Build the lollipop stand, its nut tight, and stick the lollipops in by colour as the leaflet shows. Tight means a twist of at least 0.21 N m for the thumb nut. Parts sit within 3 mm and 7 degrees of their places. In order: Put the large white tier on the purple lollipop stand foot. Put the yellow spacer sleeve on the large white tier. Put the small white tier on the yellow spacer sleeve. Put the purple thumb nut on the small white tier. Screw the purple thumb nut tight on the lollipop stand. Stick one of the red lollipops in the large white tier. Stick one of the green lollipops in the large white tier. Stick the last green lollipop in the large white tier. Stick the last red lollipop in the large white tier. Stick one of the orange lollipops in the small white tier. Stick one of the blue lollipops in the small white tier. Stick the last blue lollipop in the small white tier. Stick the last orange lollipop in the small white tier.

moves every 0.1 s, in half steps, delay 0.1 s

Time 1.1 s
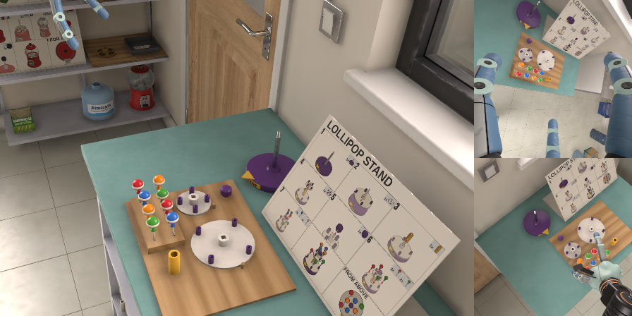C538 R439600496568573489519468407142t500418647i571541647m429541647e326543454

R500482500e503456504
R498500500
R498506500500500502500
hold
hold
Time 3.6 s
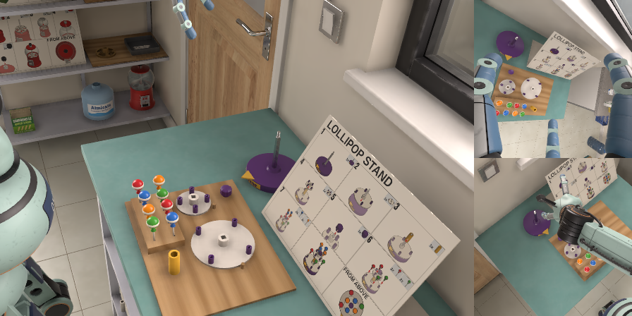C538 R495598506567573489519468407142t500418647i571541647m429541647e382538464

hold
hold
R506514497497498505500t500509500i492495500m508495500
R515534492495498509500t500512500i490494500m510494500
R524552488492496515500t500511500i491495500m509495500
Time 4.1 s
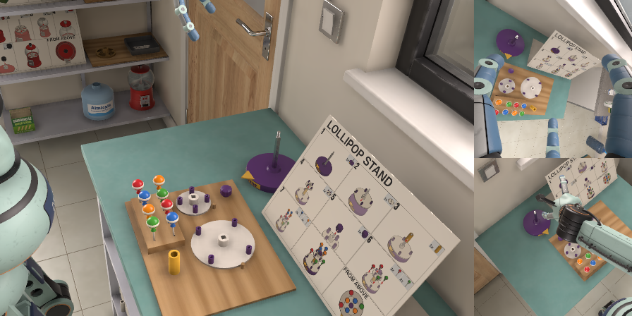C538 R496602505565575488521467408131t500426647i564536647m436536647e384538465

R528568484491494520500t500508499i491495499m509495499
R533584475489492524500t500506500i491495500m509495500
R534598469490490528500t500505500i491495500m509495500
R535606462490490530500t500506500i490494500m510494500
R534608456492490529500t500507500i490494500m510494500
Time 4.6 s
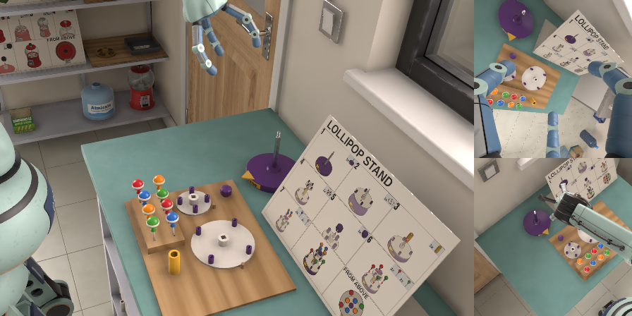C538 R504626497546587485536466413102t500437647i550529647m450529647e401541473

R527608453496492527500t500508500i490494500m510494500
R523608450498492527500t500508500i490494500m510494500
R518608447502492526500t500508500i490494500m510494500
R516606443504492524500t500508500i489494500m511494500
R511606442504492524500t500509500i489494500m511494500
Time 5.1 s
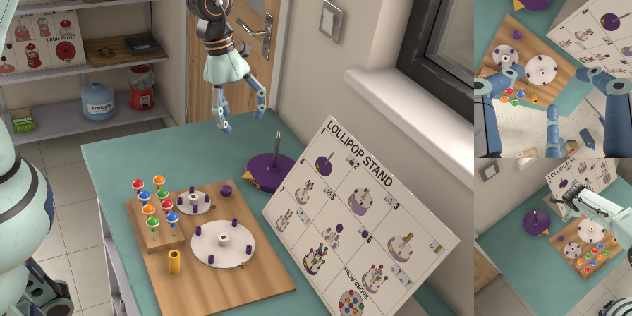C538 R510656483524596487550476417070t500450647i535520647m465520647e423549475

R507606440505492521500t500512500i495497500m505497500
R503606437509494519500t500512500i496498500m504498500
R496604436509496519500t500512500
R493600440509496517500t500506498i489494496m511494496
R492594447510496513500t500504500i499499500m501499500
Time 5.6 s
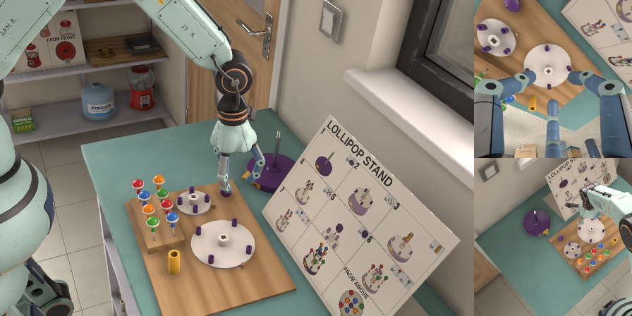C538 R509685467505600495558493419045t500467646i525515646m475515646e443563468

R491584455507498509500t500508498i491495497m509495497
R491572465505498505500t500501501i504502502m496502502
R493558479503498504500i504502501m496502501
R497546492502500502500t500497501
R498528498
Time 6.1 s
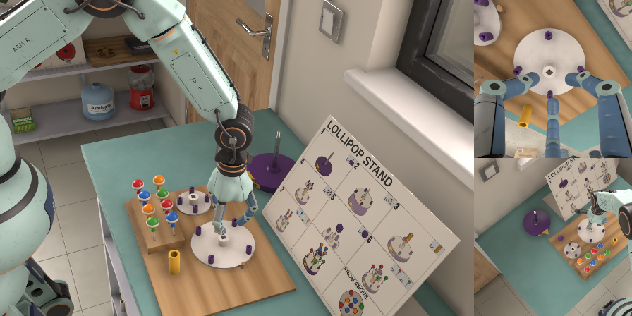C538 R507704459500600500559500420044t500469647i526515646m474515646e453574462

Rm499501500
hold
hold
R498514502
R494528503
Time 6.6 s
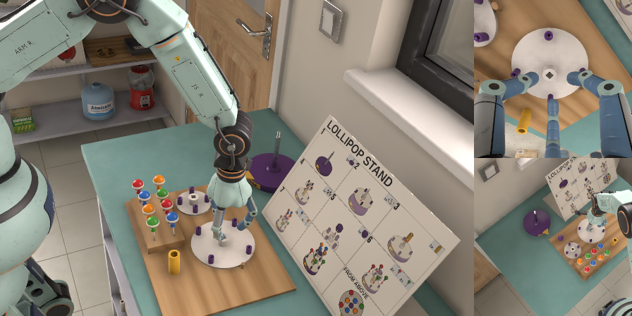C538 R507706459500600500559500420046t500469647i527515646m473516646e454575462

R494534503
R494534503
R496530503
R498522500
R500512500
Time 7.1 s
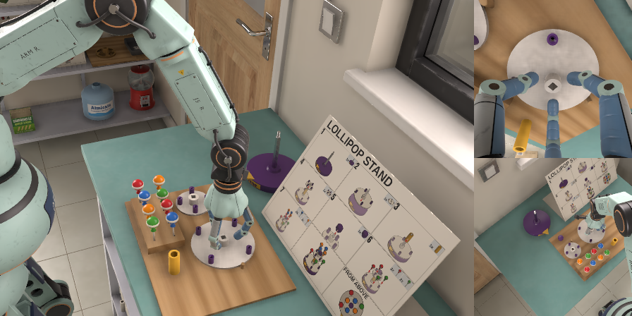C538 R505715460500600500559500420046t500469647i527515646m473516646e457580462

hold
hold
Rt500506500i495497500m505497500
Rt500512500i490494500m510494500
Rt500512500i490494500m510494500
Rt500506500i495497500m505497500
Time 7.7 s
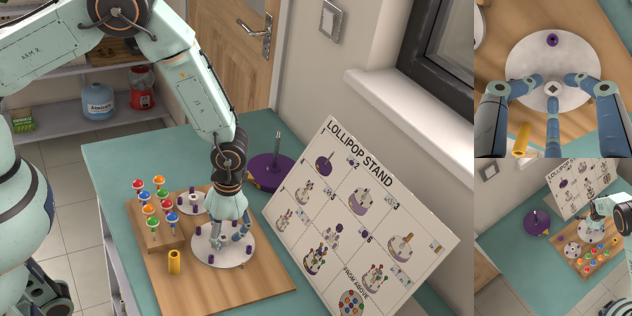C538 R506715460500600500559500419027t500479647i519511647m481511647e457580462

Rt500508496i490494495m510494495
Rt500517490i478488486m522487486
Rt500526484i468482475m532482475
Rt500526484i467481474m533481474
R500496500
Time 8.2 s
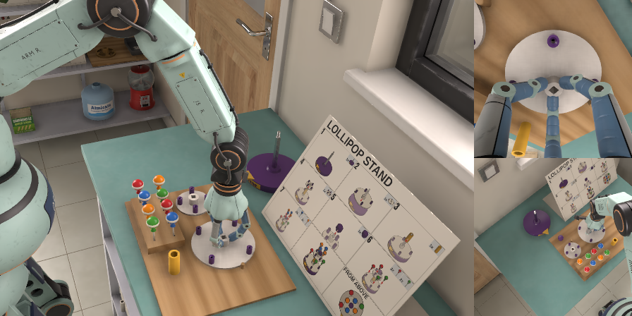C538 R506715460500600500559500419019t500484645i516509645m484509645e457580462

R500482500
R503466504500498500500m532482475
R509452519500488500500
R515446534500474500500
R520450539500460500500
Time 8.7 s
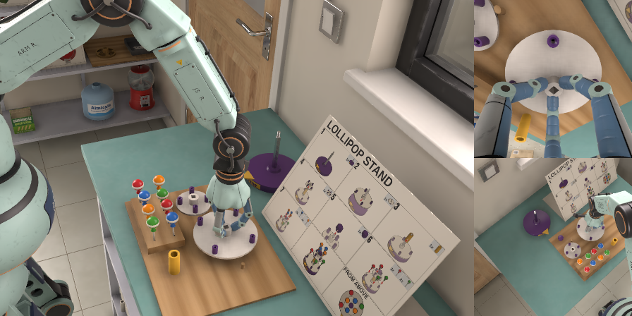C538 R508705464500600500567500426019t500484645i516508645m484509645e453574465

R520456539500450500500
R518464536500446500500
R517470534500446500500
R517472534500446500500
R515472532500446502500
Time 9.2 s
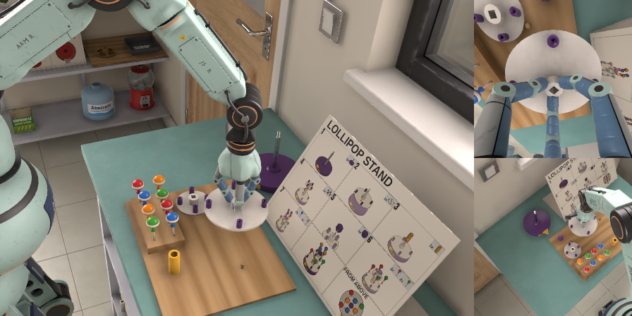C538 R513696473500600500594500467019t500484645i516508645m484509645e451572470

R517472530500446500500
R517474530500446500500
R515472532500446500500
R515472532500446500500
R517470534500446500500i467483474m533483474
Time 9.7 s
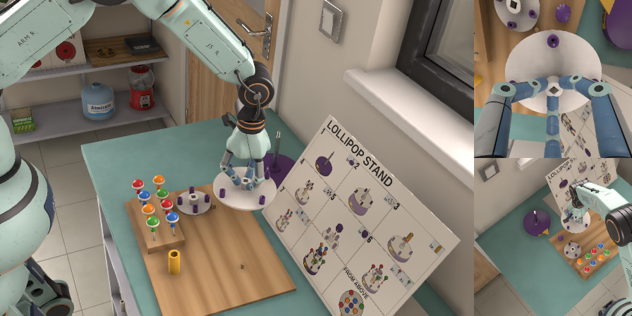C538 R517688482500600500598500519019t500484645i516508645m484509645e449571474

R518470536500448500500
R520466539500448500500
R523462543500450500500
R520466541500464500500
R518474536500482502500
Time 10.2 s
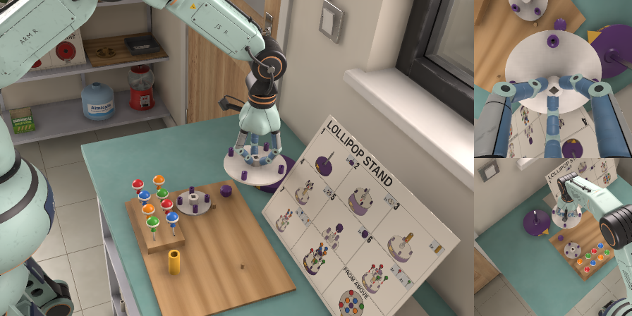C538 R523679493500600500580500560019t500484644i516508645m484509645e449571478

R511486521
R503496508502498500500
hold
hold
R512500524
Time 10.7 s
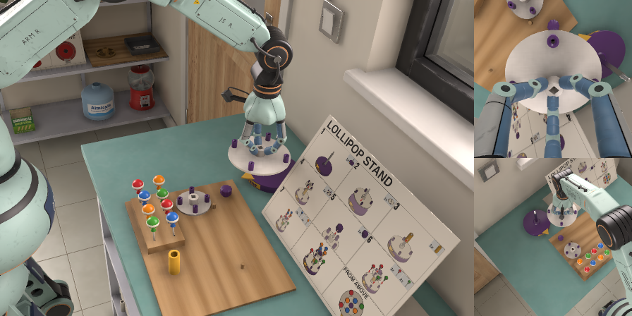C538 R524677496500600500578500563019t500484644i516508645m484509645e450572479

R524500551
R531500572500502498500
R535500584t500524486i466484474
R533500584502500498500
R532500578
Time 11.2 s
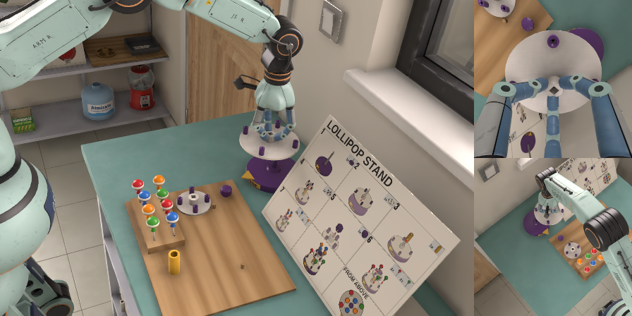C538 R532677515501600500578499562019t500484644i516509645m484509645e455583488

R528500565502500498500
R522504551502500498500
R513510530
R506514515
R503510506
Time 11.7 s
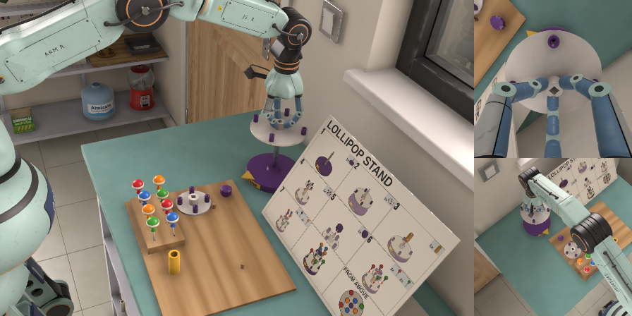C538 R537679526501600501578498562019t500484644i516509645m484509645e458593494

hold
hold
hold
R500502498t500523486m534484474
R500506498
R500510500
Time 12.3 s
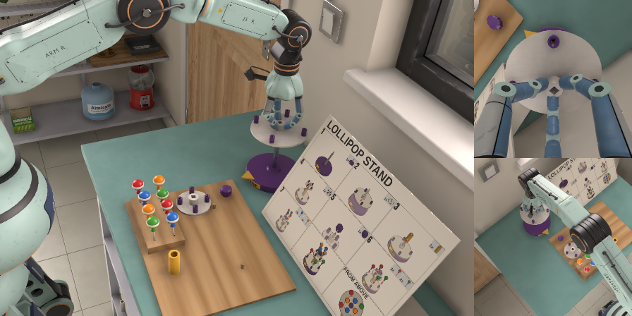C538 R537680527502600501578498562019t500484644i516509645m484509645e459593494

R500512500
R500512500
R500510500
R500510500
R500510500
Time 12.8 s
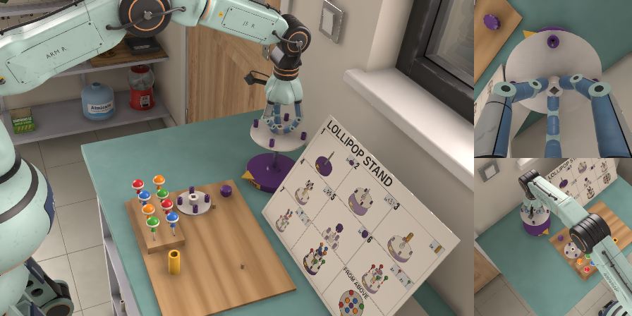C538 R537683527502600501578498562019t500484644i516509645m484509645e459595495

R500512500
R500510500i465484473
R498506500
hold
R500500500
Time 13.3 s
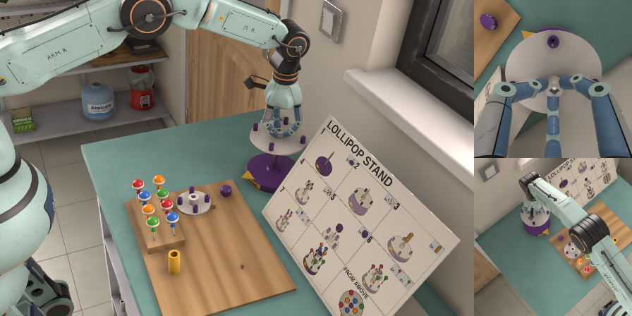C538 R537686527502600501578498562019t500484644i516509645m484509645e459596495

hold
hold
R500518500
R500544500
R500564500
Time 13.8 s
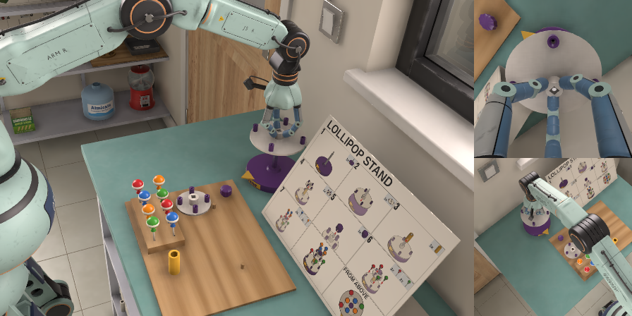C538 R537688527502600501578498562019t500484644i516509645m484509645e460598495

R500572500
R500568500
R500560500
R500542500t500522487m535484473
R500530500
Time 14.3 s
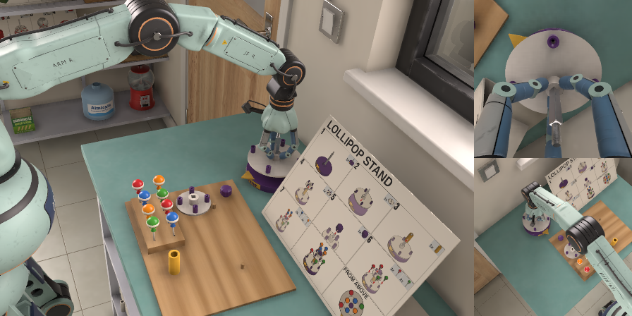C538 R537706527501600501578498562019t500484644i516509645m484509645e463608496

R496514501
R488506500
R486500500
R484500500
R484500500
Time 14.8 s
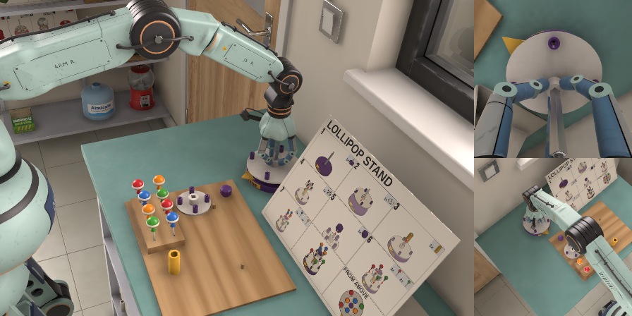C538 R536709527502600501578497562018t500486644i515510645m484511645e463606496

hold
Rt500519489
hold
R498498500500500500500
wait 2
Ri465483472
R500498500500500500500
hold
Rm537482471
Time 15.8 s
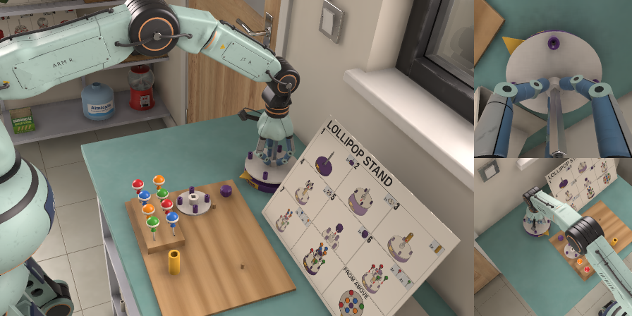C538 R536709527503600501578497562018t500486644i515510645m483511645e463606497

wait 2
R498500500t500511494i478490487m523489487
R494502501t500501499i498499499m503499499
R492502499500500502500t500498500i501501500m499501500
Rt500496500i503502500m498502500
Rt500489501i508504500m494503499
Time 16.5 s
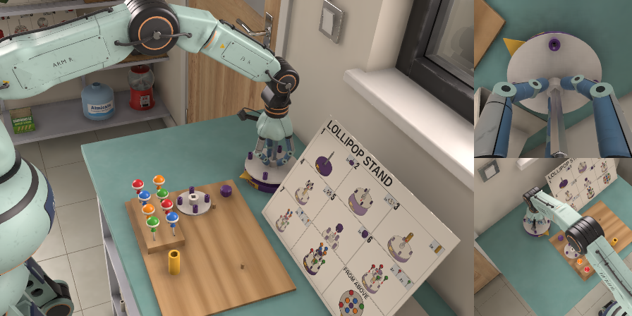C538 R535709527502600502578497562025t500484644i517512645m480513647e462605496

R498500500t500489502i509504501m493503500
Rt500491502i507502501m493502500
Rt500495501m498500501
R500496500
R500486500
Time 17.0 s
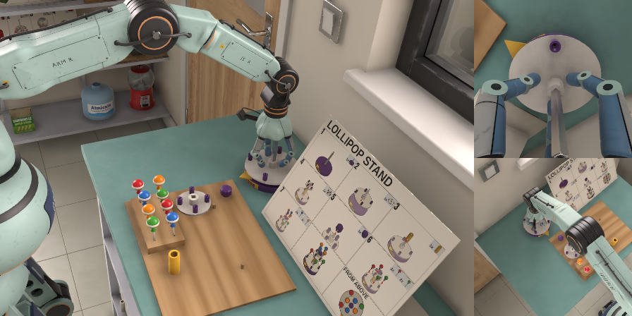C538 R534709527502600502578498562043t500471646i525514646m473515647e462605496

R500470500t500499500
R500448500
R500436500
R500432500
R500432500
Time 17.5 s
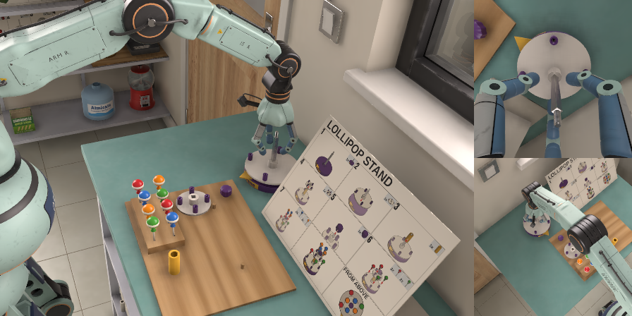C538 R534695527502600502578497562043t500470646i525514646m474515647e460597495

R500432500
R495440491
R484458474
R470478452500502500500
R455496428498506502500
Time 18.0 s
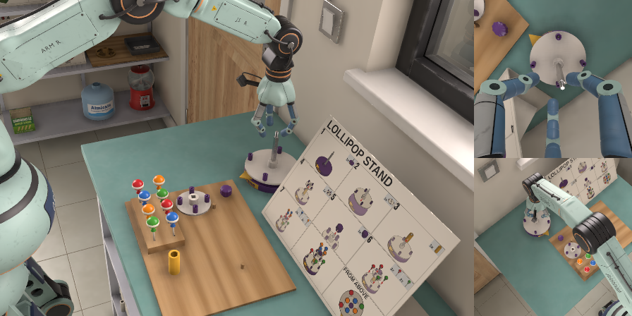C538 R531682521503600502579497561043t500470646i525514646m474515647e455584491

R442508410498508502500
R434516399500508502500
R433518395500510502500
R433518395498512502500
R433518395498512502500
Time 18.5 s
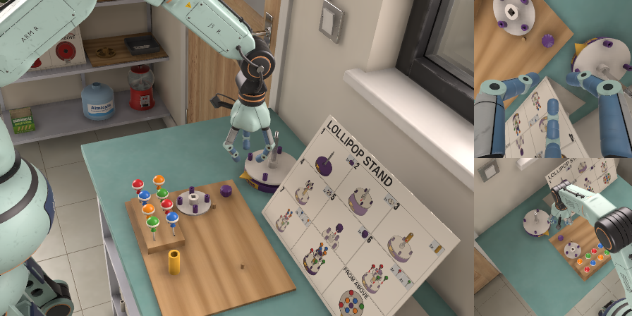C538 R513686494502600501584498554043t500470646i525514646m474515647e446568479

R433518395498512502500
R431518393498512502500
R431518395498512502500
R434518397498512502500
R436518397498512502500
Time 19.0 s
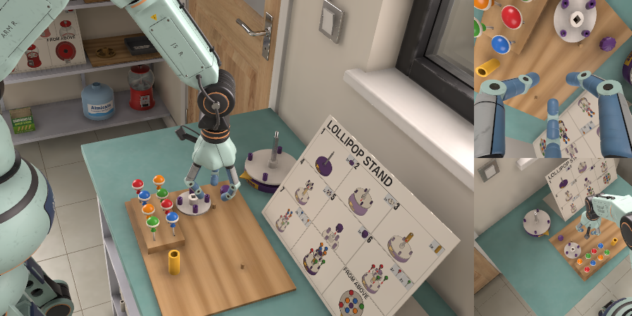C538 R495691465501600501590499544043t500470646i525514646m474515647e439560465

R436518398498510500500
R441516408498508500500
R449518421498506502500
R460520435498504502500
R471524454498504500500
